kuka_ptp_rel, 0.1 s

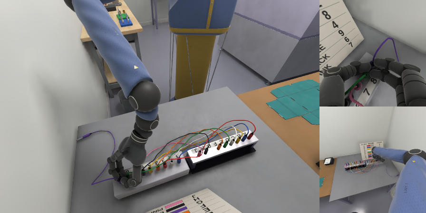R joints 89 23 -118 75 -60 -35 -96, 1024 -247 81, 55 -35 -76, -51 -86 3, 1, tips 0 -16 160, 15 11 158, -15 4 156. Torso joints 798. Base. Camera 1154 -40 652, -66 -17 -73, -19 98 -5

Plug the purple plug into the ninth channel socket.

PTP_REL {A1 0.10, A2 0.02, A3 0.04, A4 -0.07, A5 -0.03, A6 0.10, A7 -0.10}
GRIP(0.0)
SET_thumb({thumb_x 0.0, thumb_y -2.2, thumb_z 0.8})
SET_index({index_x 0.0, index_y 2.2, index_z 0.8})
SET_middle({middle_x 0.0, middle_y 2.1, middle_z 0.6})
